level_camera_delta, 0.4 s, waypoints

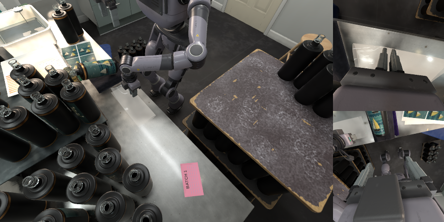R -248 406 744, 0 100 0, -64 0 76, 94. L -161 688 533, -3 100 4, 63 5 -77, 12. Camera 705, 2 85 52, 100 -2 0

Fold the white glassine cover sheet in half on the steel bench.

R500500500 L494505507499501500526
